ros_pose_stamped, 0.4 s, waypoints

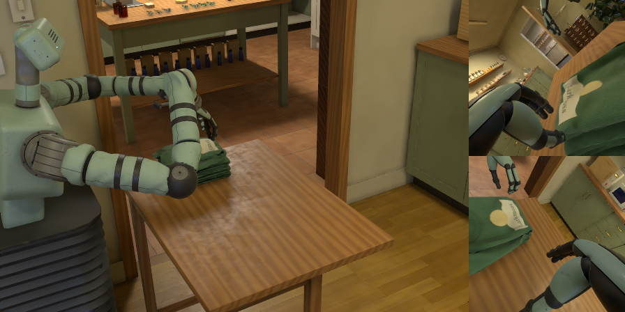R 502 -136 216, -20 0 -98, 95 25 -20, 81, tips 13 -10 103, 18 89 104, 3 90 105. L 609 123 123, 15 -36 -92, -36 84 -39, 30, tips 13 -18 105, 18 -60 105, 3 -60 105. Base. Camera -25 -1516 903, 38 81 -45, 90 -44 -5
right_pose: {position: {x: 0.5021, y: -0.1363, z: 0.2164}, orientation: {x: -0.608, y: -0.787, z: 0.064, w: 0.078}}
right_gripper: {position: 0.0806}
right_thumb: {thumb_x: 0.0125, thumb_y: -0.0105, thumb_z: 0.1032}
right_index: {index_x: 0.0180, index_y: 0.0888, index_z: 0.1044}
right_middle: {middle_x: 0.0034, middle_y: 0.0898, middle_z: 0.1054}
left_pose: {position: {x: 0.6095, y: 0.1234, z: 0.1230}, orientation: {x: -0.198, y: 0.959, z: -0.197, w: 0.037}}
left_gripper: {position: 0.0300}
left_thumb: {thumb_x: 0.0128, thumb_y: -0.0176, thumb_z: 0.1047}
left_index: {index_x: 0.0177, index_y: -0.0601, index_z: 0.1052}
left_middle: {middle_x: 0.0033, middle_y: -0.0604, middle_z: 0.1053}
base: {forward: 0.0000, left: 0.0000, turn_left: 0.000}

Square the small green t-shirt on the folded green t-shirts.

right_pose: {position: {x: 0.4934, y: -0.1377, z: 0.2206}, orientation: {x: -0.602, y: -0.791, z: 0.069, w: 0.084}}
right_thumb: {thumb_x: 0.0126, thumb_y: -0.0098, thumb_z: 0.1034}
right_index: {index_x: 0.0179, index_y: 0.0890, index_z: 0.1045}
right_middle: {middle_x: 0.0035, middle_y: 0.0891, middle_z: 0.1053}
left_pose: {position: {x: 0.6130, y: 0.1215, z: 0.1164}, orientation: {x: -0.175, y: 0.961, z: -0.212, w: 0.039}}
left_gripper: {position: 0.0299}
left_thumb: {thumb_x: 0.0128, thumb_y: -0.0179, thumb_z: 0.1039}
left_index: {index_x: 0.0177, index_y: -0.0602, index_z: 0.1052}
left_middle: {middle_x: 0.0033, middle_y: -0.0606, middle_z: 0.1060}
